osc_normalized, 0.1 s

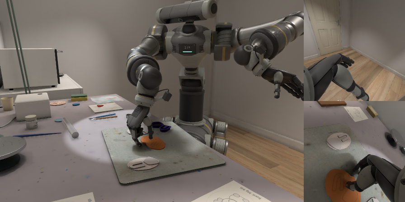R 835 -40 26, -27 21 -94, 74 -58 -34, 19, tips 12 18 105, 13 61 105, 6 36 62, -8 33 55, -18 33 50. L 707 396 176, 64 27 -72, 38 -93 -1, 81, tips 13 10 103, 18 -89 104, 3 -90 105, -11 -90 102, -24 -88 86. Camera 1479 191 325, -92 -30 -24, -30 95 0

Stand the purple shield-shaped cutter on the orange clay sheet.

[-0.009, -0.003, 0.044, 0.009, -0.005, 0.007, 0.42, 0.000, -0.019, 0.000, 0.000, 0.019, 0.000, 0.000, 0.000, 0.000, 0.000, 0.000, 0.000, 0.000, 0.000, 0.000, 0.000, 0.000, 0.000, 0.000, 0.000, 0.000, -1.00, 0.000, 0.000, 0.000, 0.000, 0.000, 0.000, 0.000, 0.000, 0.000, 0.000, 0.000, 0.000, 0.000, 0.000, 0.000]
